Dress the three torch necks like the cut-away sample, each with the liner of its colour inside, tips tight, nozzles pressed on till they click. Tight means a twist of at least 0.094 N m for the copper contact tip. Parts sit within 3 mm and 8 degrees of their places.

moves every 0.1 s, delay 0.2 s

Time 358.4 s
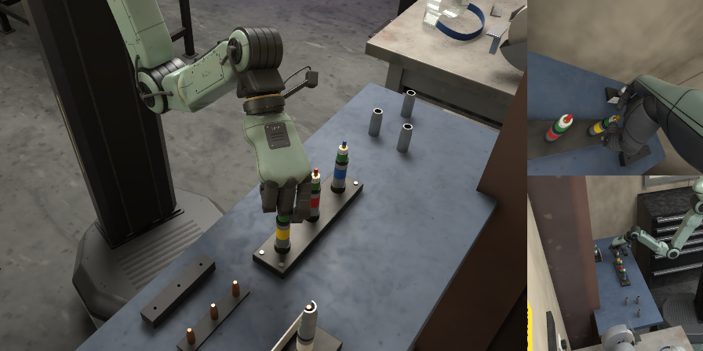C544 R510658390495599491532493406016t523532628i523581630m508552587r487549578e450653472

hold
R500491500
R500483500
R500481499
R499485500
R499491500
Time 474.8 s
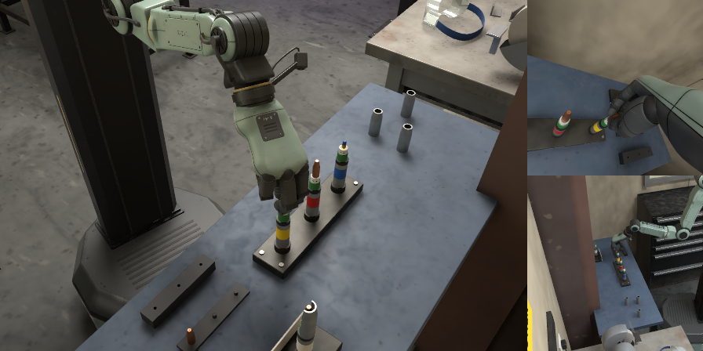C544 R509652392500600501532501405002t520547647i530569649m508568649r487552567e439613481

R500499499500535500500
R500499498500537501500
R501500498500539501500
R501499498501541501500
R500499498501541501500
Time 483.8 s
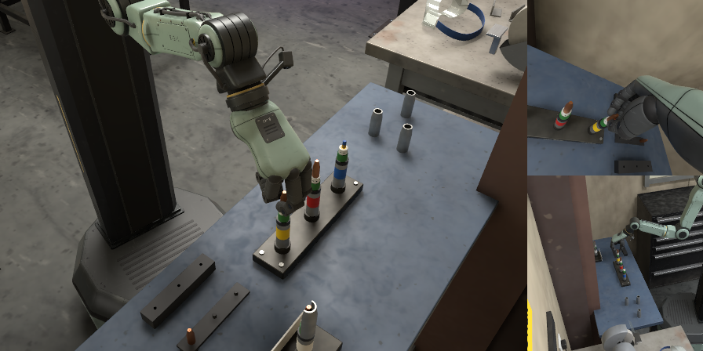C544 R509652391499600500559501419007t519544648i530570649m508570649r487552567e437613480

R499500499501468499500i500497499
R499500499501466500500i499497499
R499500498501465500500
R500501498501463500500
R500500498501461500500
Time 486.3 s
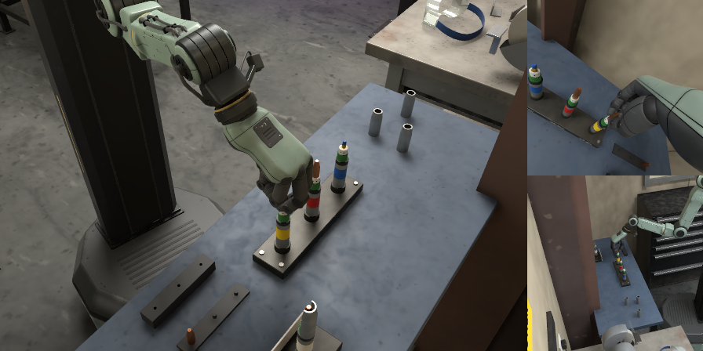C544 R508652391499600501576501434000t519549647i531569649m508565648r487550568e437612478

R502500499499531501500
R501499499499531501500t503513496i498492498m500499500
R501499498500531501500
R501499498500532501500
R501500498500534501500t503514495i498493497m500496498
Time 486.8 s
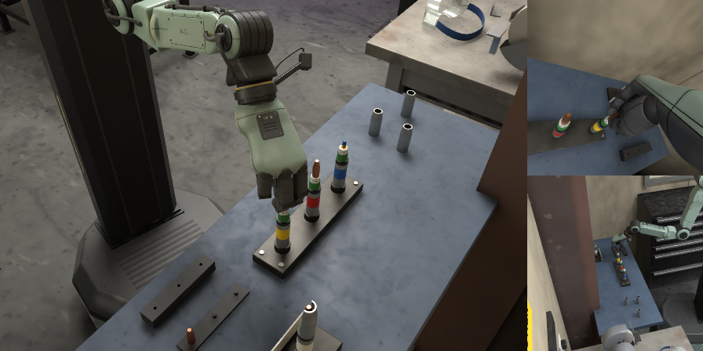C544 R509652392500600501527500404000t519549647i531569649m508564648r487552567e439613481

R501500498500535501500
R500500497500537501500
R500500497501540501500
R500499497501542501500
R500499497501542501500
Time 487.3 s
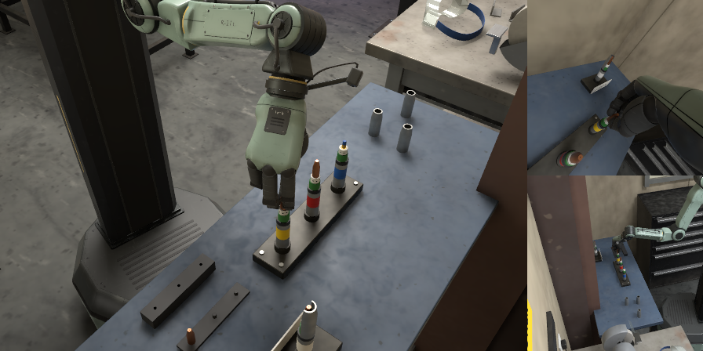C544 R510652392501600500463501407000t517548648i531568649m508564648r487552567e451609476

R499500497501541501500
R499499498501533501500
R499499498501518501500
hold
hold
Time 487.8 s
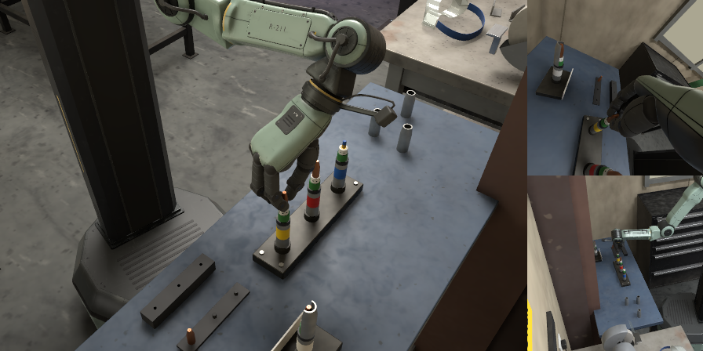C544 R511652391501600500410501456000t514548647i531567649m508564648r487552567e469597463

Rt506511497i499496499m500497499
Rt502504499i500498500m500499500
Rt500499500i500500499m500501500
Ri500501500
Rm500501500
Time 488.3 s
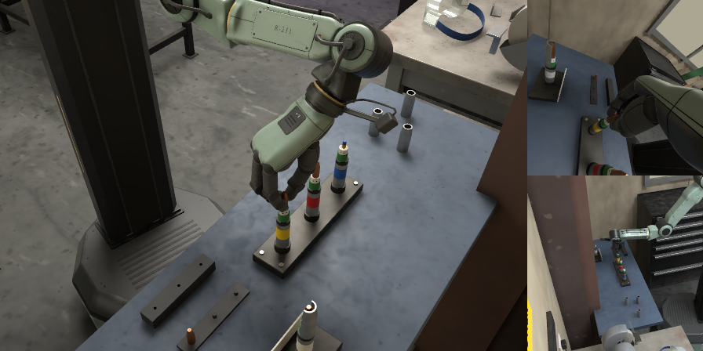C544 R511652391501600500408501460000t514548648i531568649m508564648r487552567e470596462

Rt501500499i500501500m500502500
Rt501499500i500503500m500504500
Rt503494500i500506500m500508501r500499503
Rt505493500m500509501r500497507
Rt505494501i500503501r500497508
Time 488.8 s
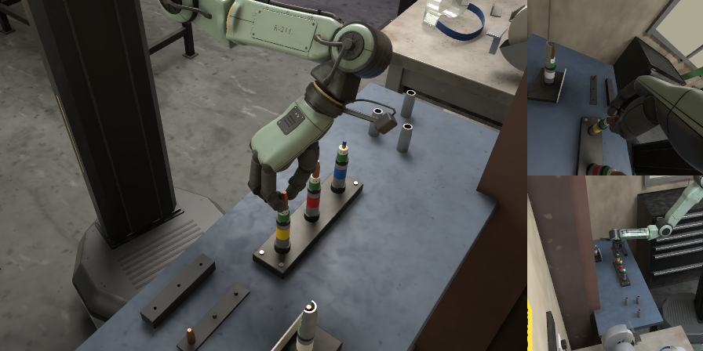C544 R510652391501600500408501460006t514544648i531570649m508568648r487552567e470596461

R500500501500498500500t503497501m500502501r500498508
R500500501500484500500t501500501i500499501r500499506
R499501501500468500500t501501500
R498500502500460500500r500500502
R498499502500459500500
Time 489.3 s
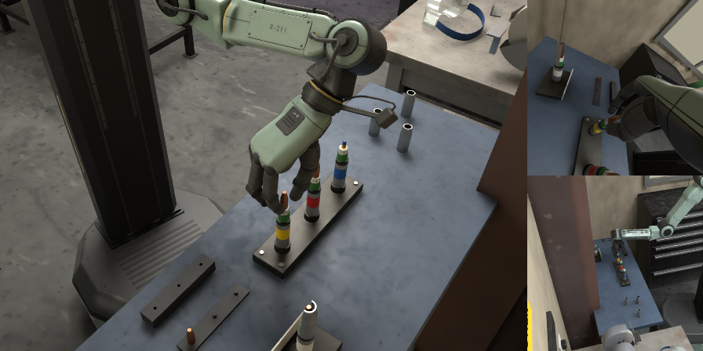C544 R511652391501600501416501445018t519538649i531574650m508575650r487548578e468598463

R498500501500459500500
R499501500499460500500
R499501500499462499500
R499500500500464499500
R499500500500466499500
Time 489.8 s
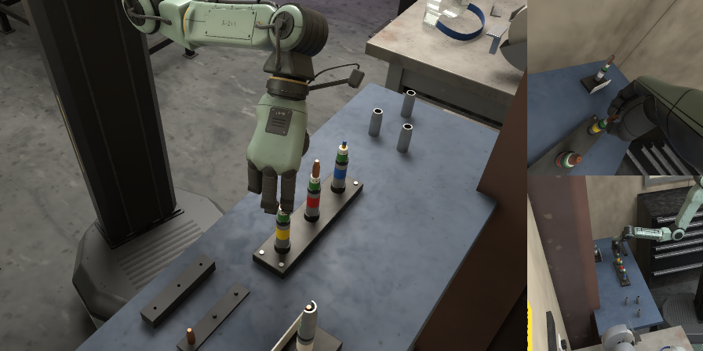C544 R510652391499600501478501402017t519539648i531574650m508574650r487549579e450609476

R499500500500468499500
R499501500500469499500
R499500499500469499500
R499500500500469499500
R499500500500470499500
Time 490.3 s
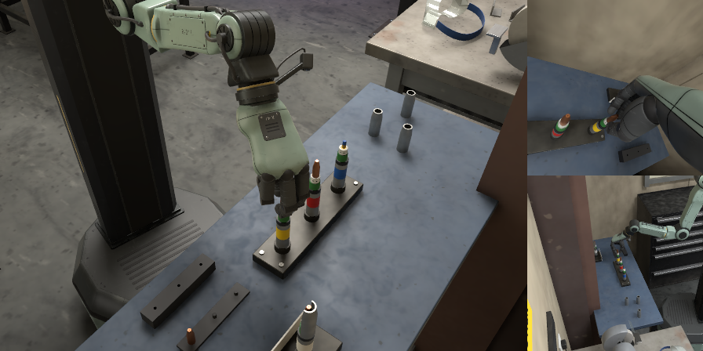C544 R509652391499600501539501408017t519539648i531574650m508574650r487549579e439612481

R499500499500470499500
R499500499501469499500
R499500499501469500500
R499500499500472500500
R500500500501483499500
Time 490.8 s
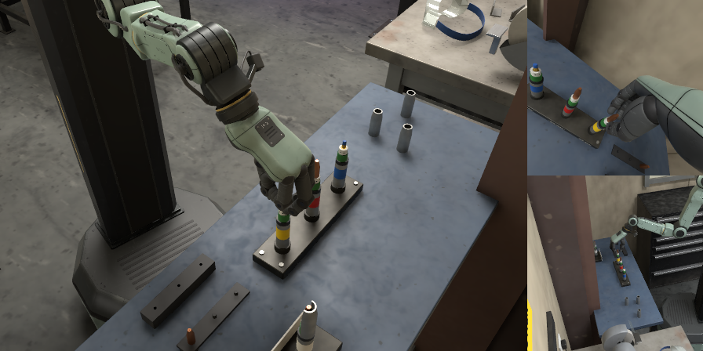C544 R509652391499600500584501445017t519539648i531574650m508574650r487549579e437612476

hold
hold
hold
R500500501
R501501502t500501500i500497500m500498500
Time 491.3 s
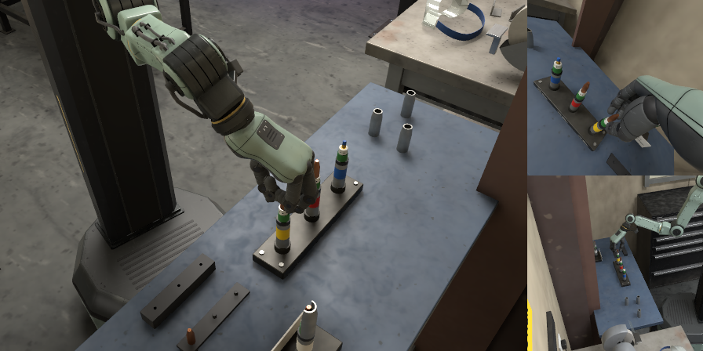C544 R509652391500600500593500464017t519539648i531574650m508574650r487549579e438610471

Rt500504500i500494500m500495500
Ri500494500
Rt500504500i500493499m500495500
Rt500504500i500493499m500500499
Rt500504500m500500499
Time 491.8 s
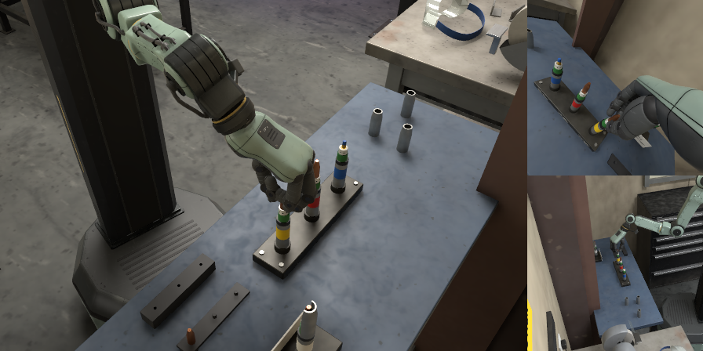C544 R509652392500600500593500464009t520542649i531568650m508571650r487549579e438610472

Rt500504500
Rt499500500i499500500
Rt500505498i499498499m500497499r500500499
Rt501511496i498495498m500493497r500500496
Rt502515494i498492497m500491496
R500500500t502514495r500500496
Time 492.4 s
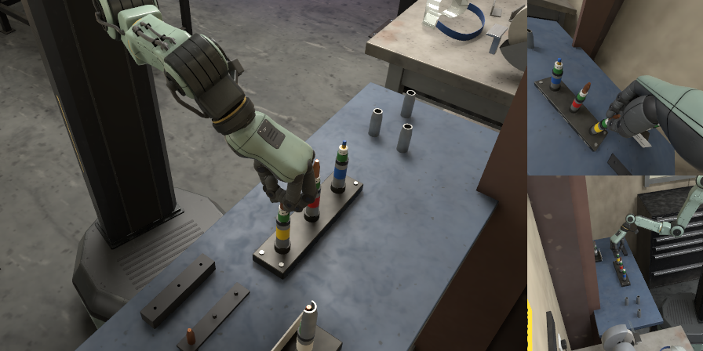C544 R509652392500600500593500464002t519546648i531563650m508571650r487549579e438610472

Ri499496498r500500497
Rt500508498i500499500m499494498r500500497
Ri500501500r500501497
R500499500500502500500r500501497
R500500500500513500500i500499500m500493497r500501497
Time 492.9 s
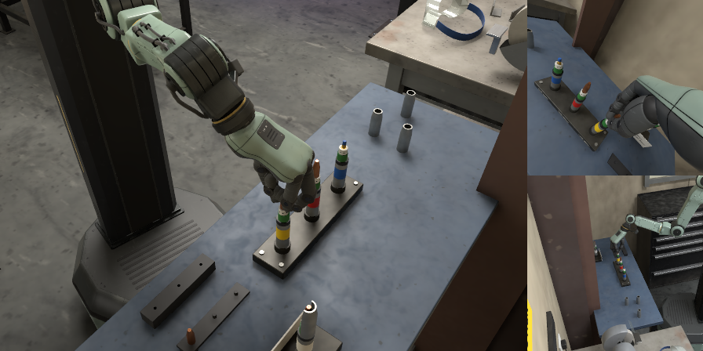C544 R509652392500600500593500464000t520547648i530559648m508571649r487549573e438611472

R501500500500525501500
R501500501499530501500t501510497m500492497r500501497
R501501501499531500500t501512496i499499500
R501500501500531500500t502513495i499498499m500491496r500501498
R501500500500530500500r500501499
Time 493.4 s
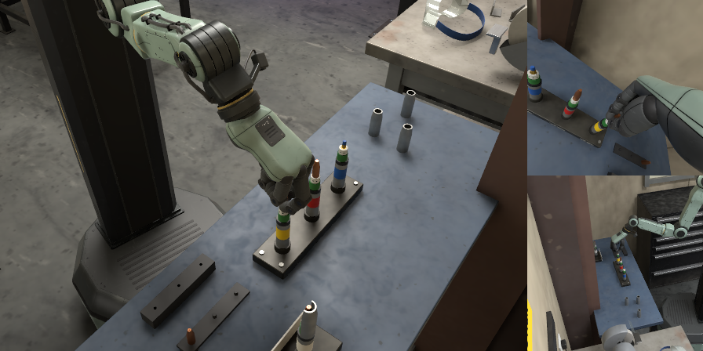C544 R509652392499600500574501432000t519548648i530558649m508570650r487550568e437612477

R501500500499530500500m500489495
R501500500499531501500t504513496
R501500499500531501500i500501501m499488495
R501500499501532500500
R500500499500534500500
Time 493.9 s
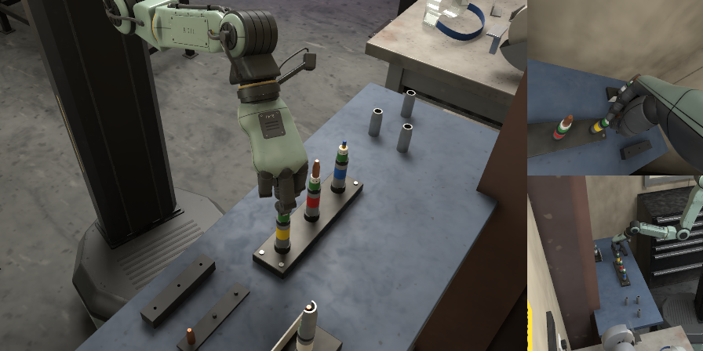C544 R510652392500600500524500403000t517549647i529555647m509571650r487552567e439613482

R501501498500536500500i500499499m500491496
R501501498501537500500
R501501498501539501500
R501501497501541501500
R500500496501541500500
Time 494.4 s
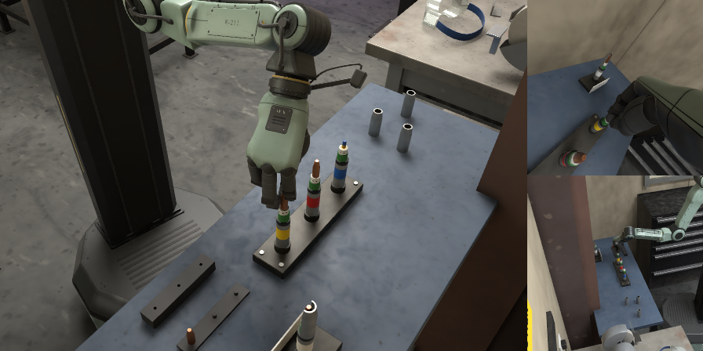C544 R510652393501600500458501409000t516551647i529552646m508566648r487552567e451609477

R499500496501541500500t505511496
R498500497501536501500
R497500497501521501500
hold
hold
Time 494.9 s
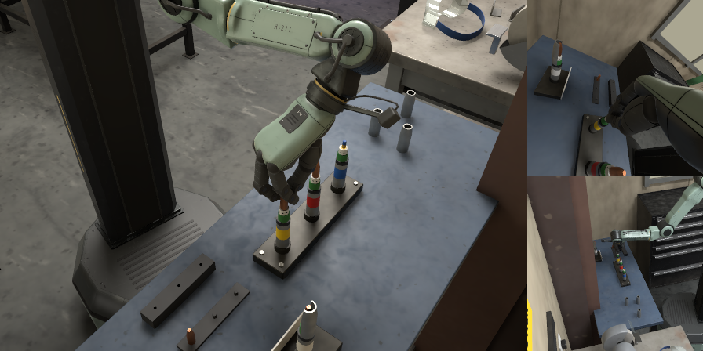C544 R512652392500600500409500457000t514553646i528551645m508563647r487552567e469597464

R495499498i500502502
Rt507506498i501505503m500499500r500500502
R495499499t506495501i502512504m500506502r500498506
R495499499t506485502i503522504m500511503r500497509
R495498499500498499500t506483503i502523504m501513503r500499507
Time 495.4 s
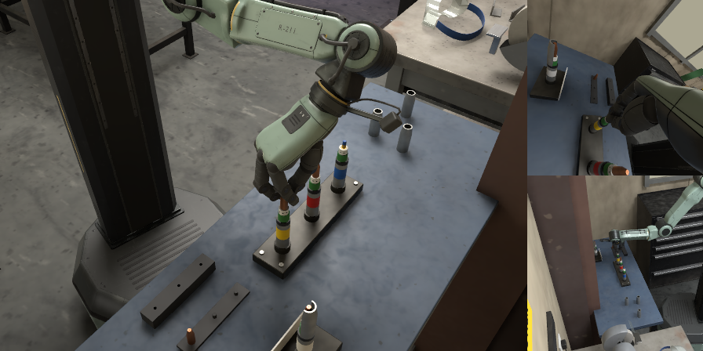C544 R512652392500600500409500460000t514553646i529552646m508563647r487551568e471595462

R494496499500495500500t505485503i502525505m501513503r500499507
R492494499501491500500i501522504m501512503
R490489498501488500500i502524504m502512503
R488481497500486500500i501525504m502511503
R489479498500485500500i500521503
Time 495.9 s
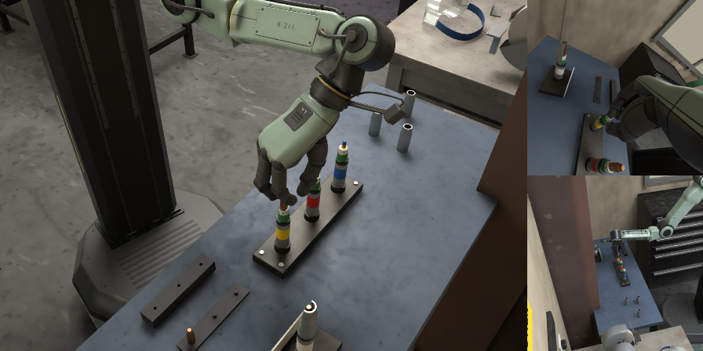C544 R513651392500600501413501450014t519537649i530565647m507574649r487548579e469597464

R490482493500486500500i500497500m500497499
R488488485500488500500t500497500m499497499
R484499476500486500500i500491499m499497499
R477509471500483500500
R473515470500482500500i500498500
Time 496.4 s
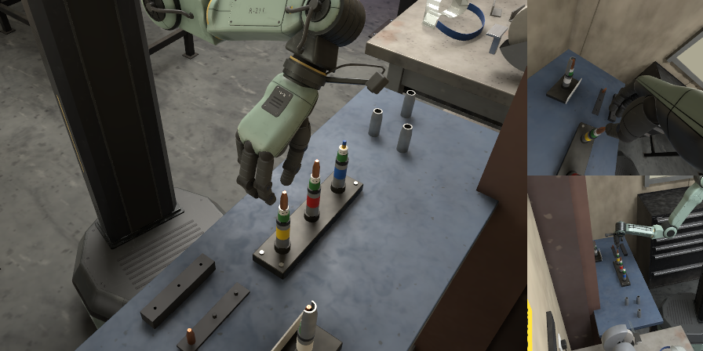C544 R506641387501600501429501430026t519535649i531581650m508579650r487548580e462602467

R472518471500481500500
R474521471499481500500
R476524472499482500500
R477526472499482499500
R477526472499481499500
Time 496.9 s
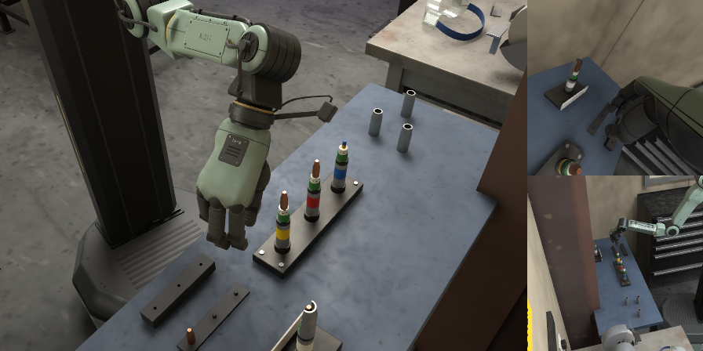C544 R492651371500600501457501409026t519534649i531578650m508579650r487548580e450606466

R476525473499481499500
R476526474499481499500
R477526475499482500500
R479524477499484500500
R482522481499490499500
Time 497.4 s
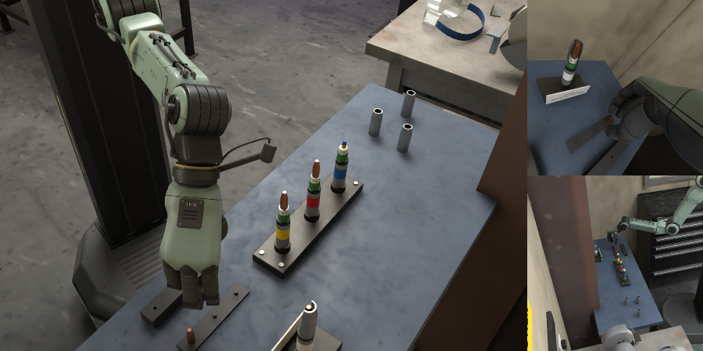C544 R480665356499600501492501400026t519534649i531578650m508579650r487548580e441607464

R487519486499496499500
R493511493
hold
R500500500
hold
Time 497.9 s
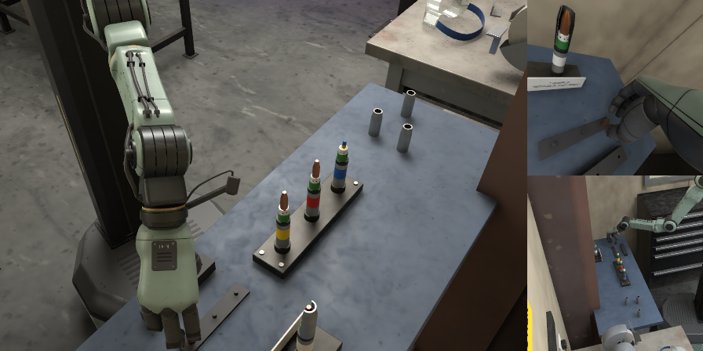C544 R473674348499600501505501400026t519534649i531578650m508579650r487548580e438606458

R501502500
R502507499500499500500
R503514499
R502520500
R501521500t500502500i500498500m500498500
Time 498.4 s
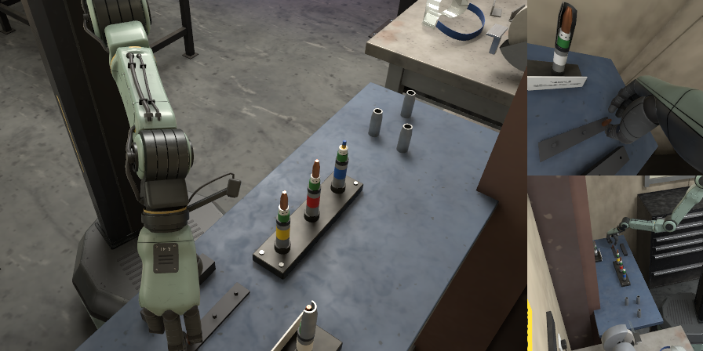C544 R473676348499600501506501400026t519534649i531578650m508579650r487548580e438605458

R500514500t500505500i500495500m500495500
R500505500i500495500m500495500
R500501501t500505500i500494500m500495500
Rt500504500i500494500m500495500
Rt500504500i500494500m500495500
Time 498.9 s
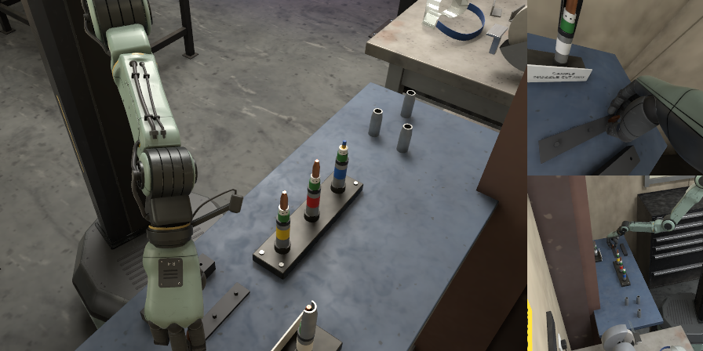C544 R474683348499600501506501400017t519538649i531573650m508574650r487548580e439604456

Rt500504500i500494500m500495500
R500500500t500505500i500494500m500500499
Rt500505500i500494500m500501499
Rt500501499i499499499m500498499
Rt500503499i499498499m500494499r500500499
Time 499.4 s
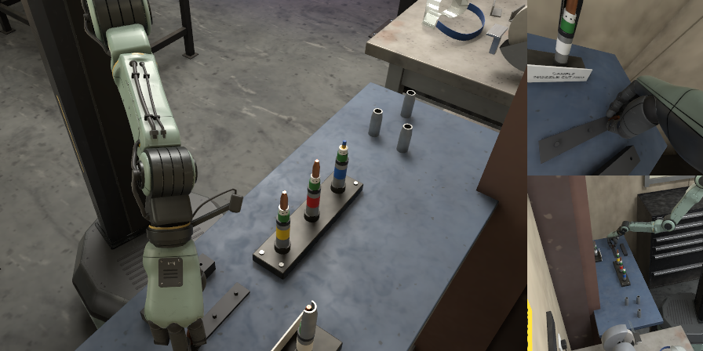C544 R474683348499600500506501400005t519544649i531565650m508571650r487548580e439604456

R500497500t500505498i499498498m500492498r500500496
R500493500t500506498m500494498
R500490500t500507498r500500496
R500488500r500500497
R500492500t500507498r500500497
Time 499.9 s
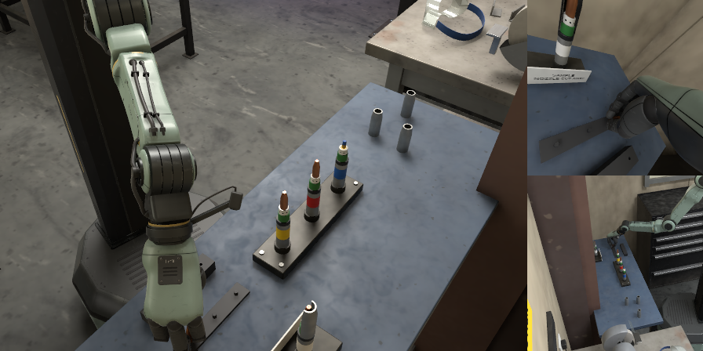C544 R474681348500600500506500400002t520545648i530562649m508569650r487548576e438605456

Rr500500497
Rm499495498r500501497
Rt500508498r500501497
R500497500m500494498r500501497
R502484502500497500500
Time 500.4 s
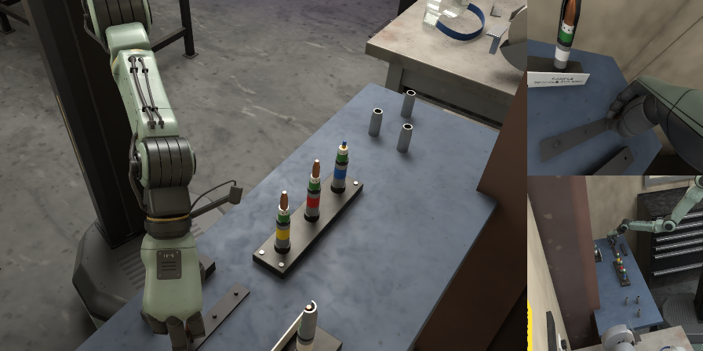C544 R474679348500600501506501400001t520545648i530562649m508569650r487549571e438605457

R504471505500493500500t499507497r500501498
R508463510500488500500t499508497i500498500m499493497r500502499
R512460516501484500500r500502499
R516462522501482500500
R519466526501481500500
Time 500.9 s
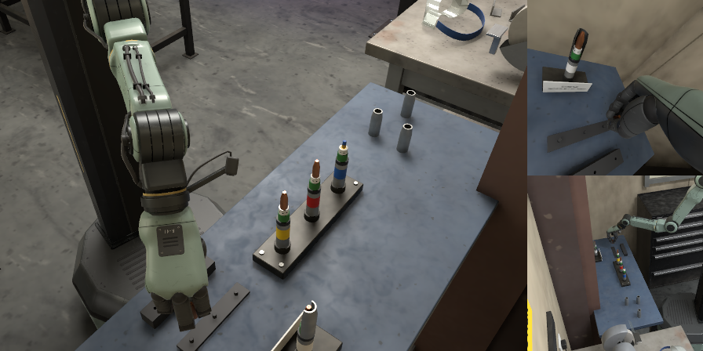C544 R476666351499600500519500402000t520546648i531562649m508569651r487551568e437607460

R522471528501481500500
R524473529501481500500
R525476532501481500500
R526477533501481499500
R527480534501481499500t498508498i499500500
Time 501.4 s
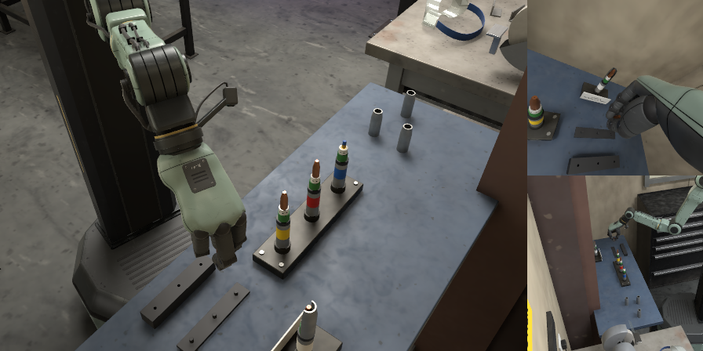C544 R487648366499600499552500414000t520546648i531561649m508569651r487552568e436609466

R528483534501481500500
R529486535502481500500
R530488536502481500500
R530490536501481500500
R530492536501481499500
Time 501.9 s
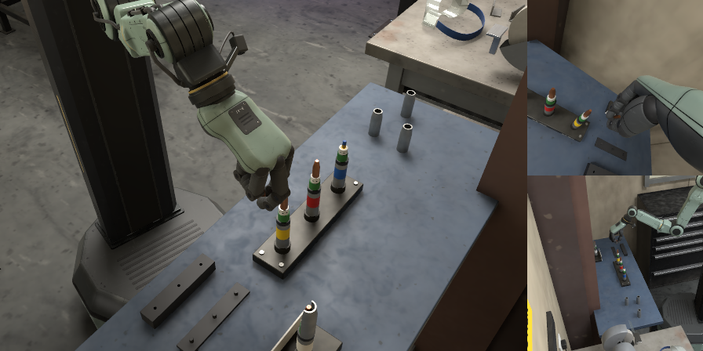C544 R502639384499600500578501438000t520546648i530562649m508569651r487552568e437610471

R530493537501481499500t497508497m500492496
R530495537501481500500
R531498538501481500500
R531500539501481500500
R531503538501481500500
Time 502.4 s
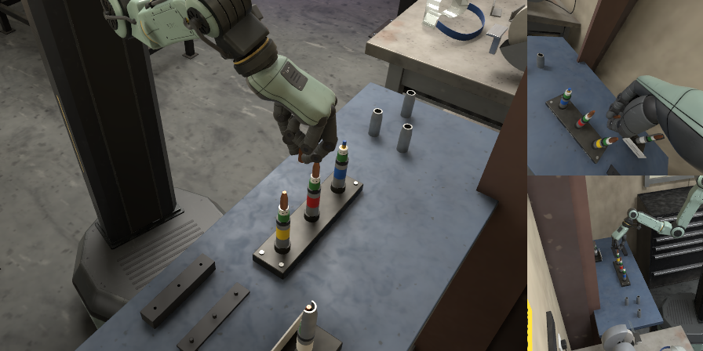C544 R518635404499600499595501469000t519546648i530562649m508569650r487552568e441610473

R531507537501481499500
R528513535501483499500
R524518531501487500500
R518522522501493500500
R512522512
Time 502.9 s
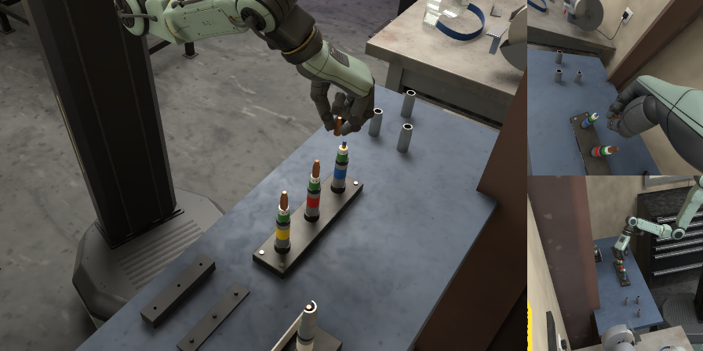C544 R534639424499600499600501502000t519546648i530562649m508569650r487552568e446610475

R505514505
R501504501500500499500
hold
hold
R498502500
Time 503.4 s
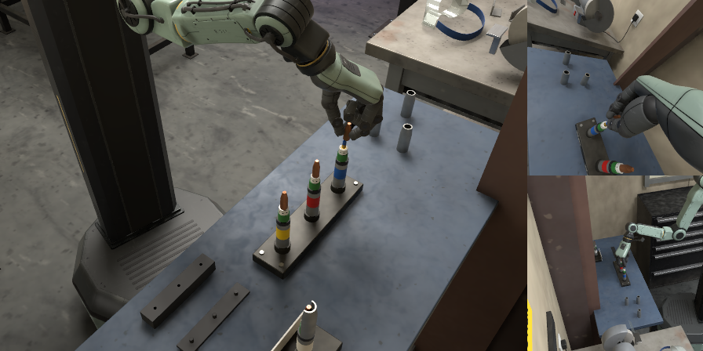C544 R539646429499600499600501506000t519546648i530562649m508569650r487552568e447610478

R497504500
R498505500
R499506500
R500506499
R501505498
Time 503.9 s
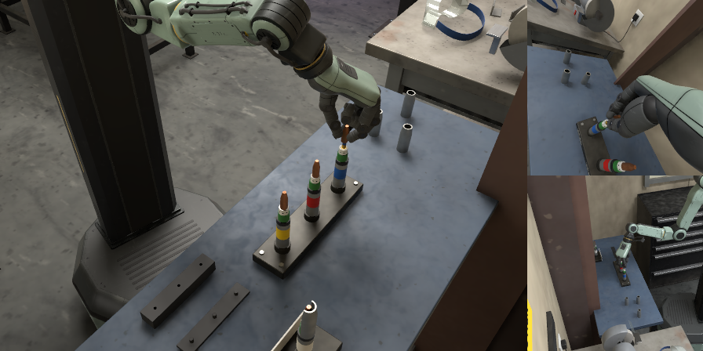C544 R538648429499600500600501506000t519546648i530562649m508569650r487552568e446610478

R501503500
R500501502
Rt496508497
R498500501
R498501499
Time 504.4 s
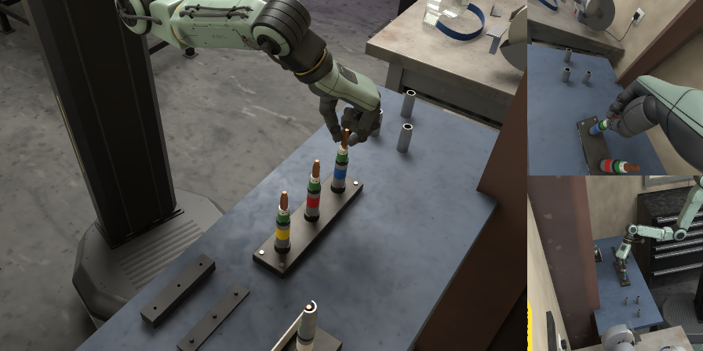C544 R538650429499600500600501506000t519546648i530562649m508569650r487552568e446611478

R499501498
R500502499
R501503500
hold
hold
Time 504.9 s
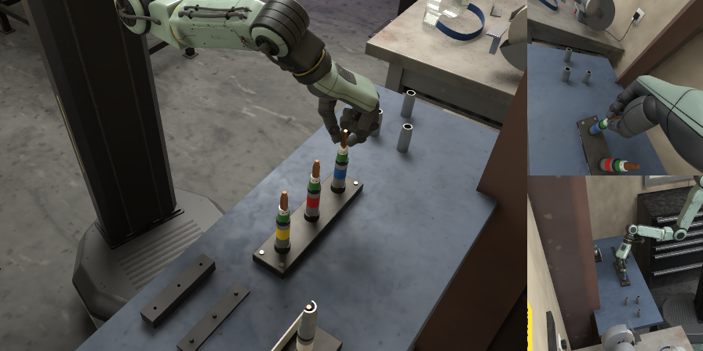C544 R538650429499600500600501506001t518546648i530561649m508569650r487552568e446611478

R500502500
hold
R500500500500502500500t499510497m499491496
R500500500500514500500t500512496i500498499m499490495
R500500501500527500500t500508497i500500499m500492496
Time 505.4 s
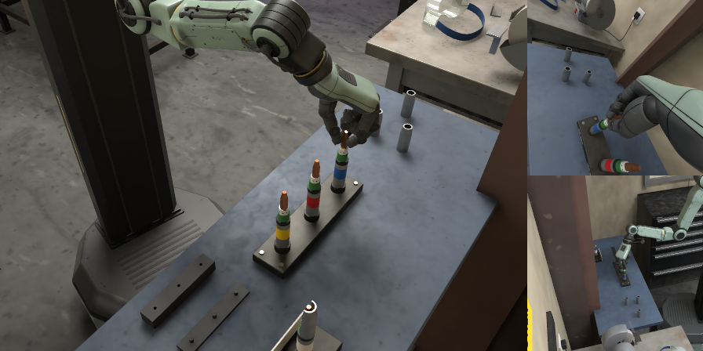C544 R538651429499600500600501506001t517546648i530562649m508569650r487552568e446611478

R500500501500532500500m500492496
R500500501499532500500t499509497i500499500m500491496
R500500501499531500500t499510497i500497500m499490496
R499499500500531500500i499496499
R499499500500531500500i499497499
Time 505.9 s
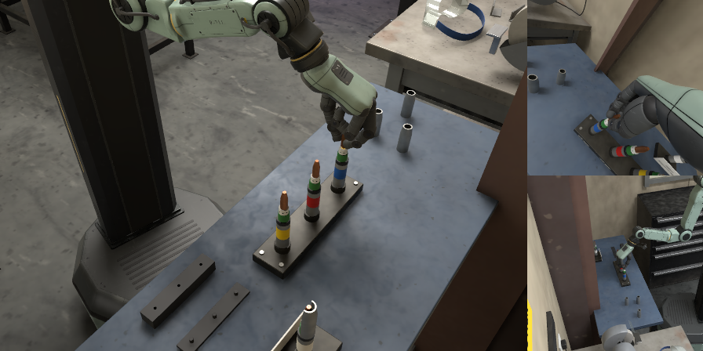C544 R538651429499600500590501456000t518547648i531563649m508569650r487552568e441613486

R499500500499531500500t499510496m500489495
R499500500499531500500
R499499500500532500500
R499499500500534501500
R499499500500535501500
